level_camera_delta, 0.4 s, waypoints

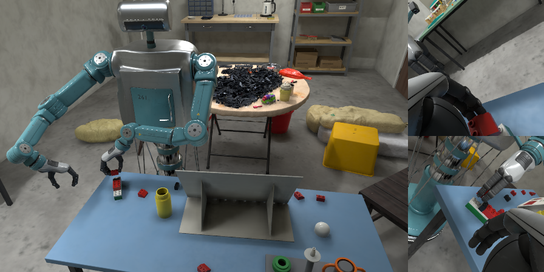R -611 776 923, 0 100 0, 96 -1 28, 47, tips 15 16 124, 24 78 125, 7 78 125. L -430 785 1015, 1 100 -1, 96 0 28, 26, tips 16 -25 124, 24 -66 125, 7 -66 125. Base. Camera 859, -2 52 86, 100 3 0

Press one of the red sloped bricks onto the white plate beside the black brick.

R500500500500500500499t500500500m500500500 L501503501500500500485t502479494i498511497m499510496 B500500500
